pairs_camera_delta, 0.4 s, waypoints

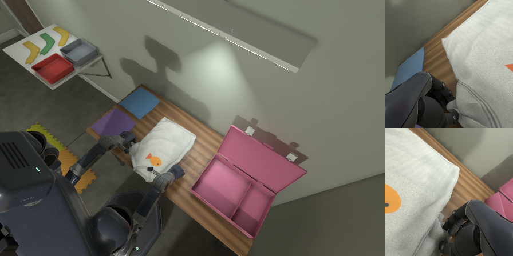R -108 280 1150, -4 47 88, 59 -70 40, 17, tips 14 27 125, 21 59 126, 4 59 125, -12 60 122, -28 61 109. L -393 100 1234, -4 47 88, -52 74 -42, 15, tips 14 -30 125, 21 -59 126, 4 -59 125, -12 -63 121, -28 -62 109. Base. Camera 1161, 6 -49 -87

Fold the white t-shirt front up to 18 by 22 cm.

R: position x=+0 y=+2 z=+3 grip=-17 thumb thumb_x=+0 thumb_y=+11 thumb_z=-1 index index_x=+0 index_y=-9 index_z=-1 middle middle_x=+0 middle_y=-8 middle_z=-1 ring ring_x=+0 ring_y=-8 ring_z=+0 little little_x=+1 little_y=-8 little_z=+0 | L: position x=+0 y=+2 z=+3 rotation rx=+0.1 ry=+0.0 rz=+0.1 grip=-15 thumb thumb_x=+1 thumb_y=-9 thumb_z=-1 index index_x=+0 index_y=+9 index_z=+0 middle middle_x=+0 middle_y=+9 middle_z=+0 ring ring_x=+0 ring_y=+6 ring_z=+0 little little_x=+1 little_y=+10 little_z=+0 | base forward=+0 left=+0 turn_left=+0.0
